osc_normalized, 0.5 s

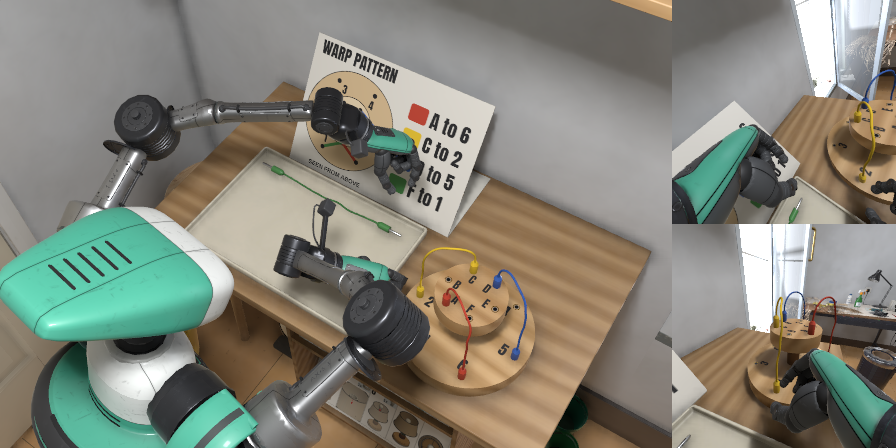R 536 -95 101, 62 -2 -79, 21 -96 19, 13, tips 15 28 124, 15 67 126, 6 44 74, -10 41 66, -21 39 60. L 638 -19 223, -6 -26 -96, -92 40 -5, 13, tips 15 -27 125, 15 -67 126, 6 -43 74, -10 -40 66, -21 -39 59. Base. Camera -52 -639 1356, 38 45 -80, 72 -69 -5

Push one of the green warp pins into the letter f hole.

[0.048, 0.143, 0.010, -0.280, 0.246, 0.285, 0.75, 0.000, 0.000, 0.000, 0.001, -0.006, -0.001, 0.000, 0.000, 0.000, 0.000, 0.000, 0.000, 0.000, 0.000, 0.000, -0.048, 0.519, -0.043, 0.164, 0.001, 0.233, 0.74, 0.000, 0.000, 0.000, 0.002, 0.007, 0.001, 0.000, 0.000, 0.000, 0.000, 0.000, 0.000, 0.000, 0.000, 0.000, 0.000, 0.000, 0.000]
